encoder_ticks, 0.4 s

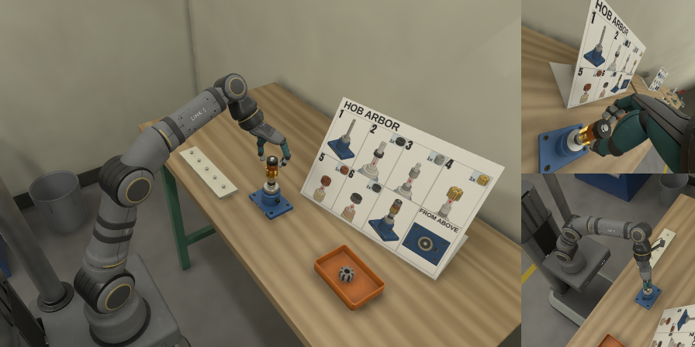R joints -16 19 -4 60 -33 86 65, 535 17 161, 0 0 -100, 57 -82 0, 38, tips 13 14 105, 20 65 106, 5 65 106. Torso joints 349. Base. Camera 60 -607 781, 44 62 -65, 82 -57 1
1867,2264,2006,2730,1677,3027,2793,38,13,14,105,20,65,106,5,65,106,349,0,0,2048

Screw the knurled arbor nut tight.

1916,2184,2031,2836,1742,2883,2599,38,12,14,105,20,65,106,5,65,106,349,0,0,2048
